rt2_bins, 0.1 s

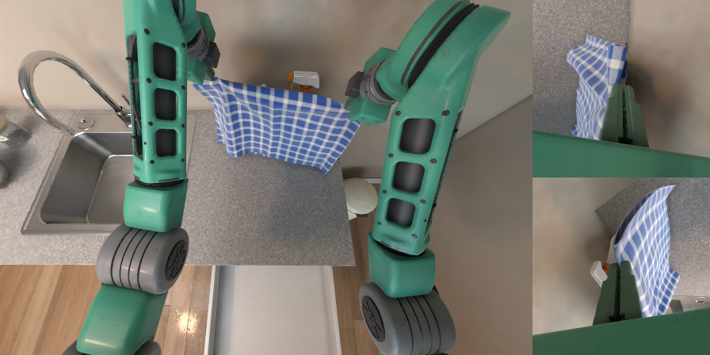R 578 -193 483, 47 0 -88, -85 26 -45, 2. L 667 138 484, 40 0 -92, 88 -26 38, 1. Base. Head 0 69. Camera 257 0 847, 36 0 -93, 0 -100 0

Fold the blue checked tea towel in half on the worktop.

0 119 131 121 128 128 128 242 119 131 121 128 128 128 255 128 128 128 128 128
